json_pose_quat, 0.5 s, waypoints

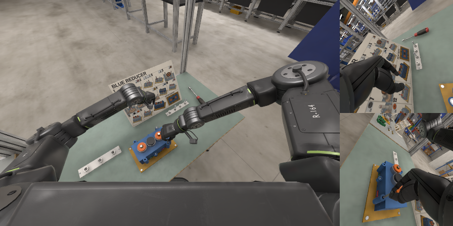R 330 12 1008, 1 5 -100, -10 99 5, 1, tips 14 29 105, 13 48 106, 5 38 54, -9 35 48, -18 35 44. L 518 102 1042, 0 0 -100, -92 40 0, 12, tips 13 -22 104, 13 -57 106, 5 -36 62, -8 -34 56, -18 -33 50. Base. Head 0 56. Camera 126 0 1548, 56 0 -83, 0 -100 0
{"right": {"position": [0.330, 0.012, 1.008], "rotation": [0.005, -0.051, 0.998, 0.023], "gripper": 0.001, "thumb": [0.014, 0.029, 0.105], "index": [0.013, 0.048, 0.106], "middle": [0.005, 0.038, 0.054], "ring": [-0.009, 0.035, 0.048], "little": [-0.018, 0.035, 0.044]}, "left": {"position": [0.518, 0.102, 1.042], "rotation": [0.000, -0.546, 0.838, 0.000], "gripper": 0.012, "thumb": [0.013, -0.022, 0.104], "index": [0.013, -0.057, 0.106], "middle": [0.005, -0.036, 0.062], "ring": [-0.008, -0.034, 0.056], "little": [-0.018, -0.033, 0.050]}, "base": [0.000, 0.000, 0.000], "head": [0.000, 0.976]}

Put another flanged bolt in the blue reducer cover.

{"right": {"position": [0.330, 0.012, 1.000], "rotation": [0.006, -0.051, 0.998, 0.024], "gripper": 0.000, "thumb": [0.014, 0.038, 0.102], "index": [0.014, 0.039, 0.103], "ring": [-0.009, 0.035, 0.049], "little": [-0.018, 0.035, 0.045]}, "left": {"position": [0.518, 0.103, 1.042], "thumb": [0.012, -0.022, 0.104], "index": [0.012, -0.057, 0.106], "ring": [-0.008, -0.033, 0.056]}, "head": [-0.002, 0.976]}
